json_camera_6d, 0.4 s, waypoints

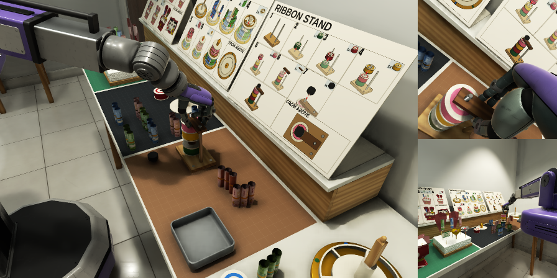R -33 -50 842, 0 79 61, 89 -28 36, 24, tips 15 25 123, 25 63 123, 6 66 123, -9 31 78, -18 32 70. Base. Camera 616, 0 -79 -61
{"arm": {"position": [-0.033, -0.050, 0.842], "rotation": [-0.454, -0.546, 0.703, 0.891, -0.278, 0.359], "gripper": 0.024, "thumb": [0.015, 0.025, 0.123], "index": [0.025, 0.063, 0.123], "middle": [0.006, 0.066, 0.123], "ring": [-0.009, 0.031, 0.078], "little": [-0.018, 0.032, 0.070]}, "base": [0.000, 0.000, 0.000]}

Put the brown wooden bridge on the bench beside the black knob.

{"arm": {"position": [-0.033, -0.050, 0.842], "rotation": [-0.455, -0.546, 0.703, 0.890, -0.278, 0.360], "gripper": 0.009, "thumb": [0.015, 0.030, 0.121], "index": [0.024, 0.060, 0.123], "middle": [0.006, 0.061, 0.123], "ring": [-0.009, 0.031, 0.077], "little": [-0.018, 0.032, 0.071]}, "base": [0.000, 0.000, 0.000]}
